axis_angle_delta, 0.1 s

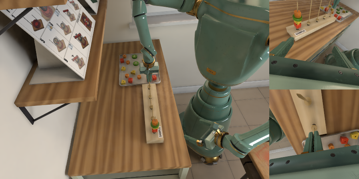R 387 -262 877, 0 0 -100, 79 -61 0, 3. L 487 162 908, 5 -89 -45, -100 -5 0, 110. Camera 986 399 1719, -41 -56 -72, -77 64 -6

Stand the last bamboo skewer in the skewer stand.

right position: 0.0 0.0 -0.3; rotation: -0.96 0.20 0.21 0.2; gripper: 0.0
left position: 0.0 -0.1 -0.3
